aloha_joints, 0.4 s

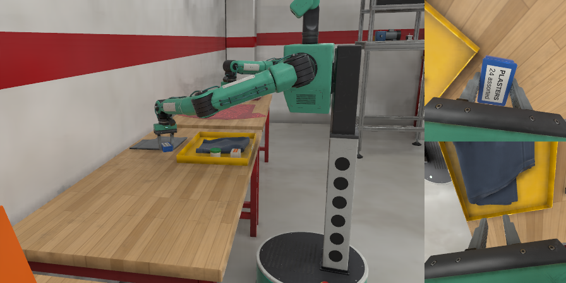R joints 76 57 -76 116 -96 95 -40, 517 -276 250, 0 0 -100, 99 14 0, 28. L joints 70 21 -81 59 73 -81 -12, 736 163 84, 1 0 -100, 77 64 1, 51. Torso joints 717. Base. Camera -88 1759 604, 32 -91 -27, -94 -33 -2
[1.228, 0.365, -1.416, 1.034, 1.271, -1.422, -0.206, 0.46, 1.334, 0.999, -1.326, 2.028, -1.675, 1.666, -0.701, 0.26, 0.717, 0.000, 0.000, 0.000]

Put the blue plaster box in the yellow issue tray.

[1.207, 0.414, -1.435, 1.274, 1.250, -1.455, -0.254, 0.37, 1.334, 0.998, -1.327, 2.028, -1.676, 1.666, -0.701, 0.26, 0.718, 0.000, 0.000, 0.000]
